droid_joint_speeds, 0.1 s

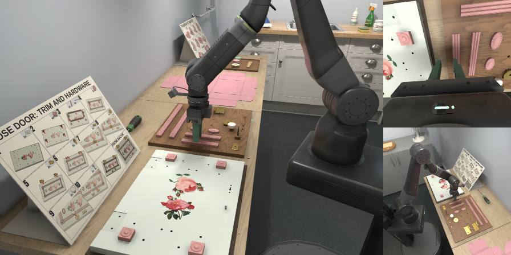R joints -32 40 99 0 41 11, 468 178 50, 0 1 -100, 35 -94 -1, 29. Torso joints 501. Base. Camera -24 922 545, 51 -73 -46, -82 -57 0

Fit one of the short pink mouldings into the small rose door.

[0.17, 0.09, 0.06, 0.00, -0.15, -0.17, 0.74, 0.001, 0.000, 0.000, 0.00]
